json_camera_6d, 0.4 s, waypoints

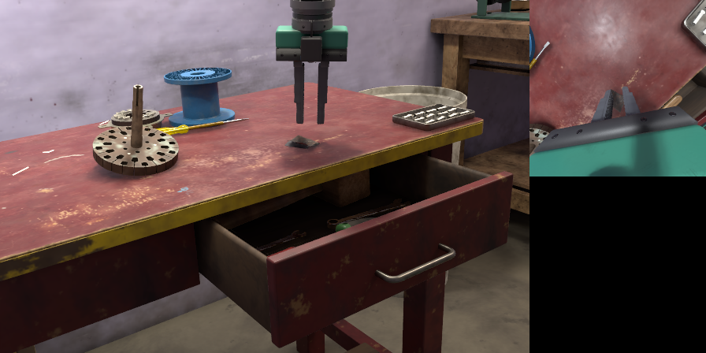R 77 -103 973, 2 91 41, 100 2 -9, 22. Camera 1049, -6 -94 -34
{"arm": {"position": [0.077, -0.103, 0.973], "rotation": [0.094, -0.413, 0.906, 0.995, 0.025, -0.092], "gripper": 0.022}}

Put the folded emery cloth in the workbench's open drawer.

{"arm": {"position": [0.077, -0.104, 0.973], "rotation": [0.632, -0.326, 0.703, 0.775, 0.255, -0.578], "gripper": 0.022}}
